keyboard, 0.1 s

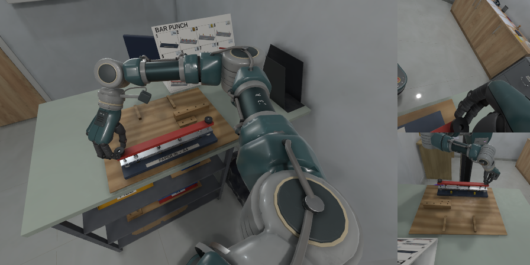R -243 438 302, 1 100 1, -41 1 -91, 21, tips 13 27 124, 24 62 125, 6 63 126, -10 43 56, -22 41 51. Base. Camera 1349, 0 76 65, 100 0 0

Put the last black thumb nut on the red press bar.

> e10 x15 thumb 0 -2 1
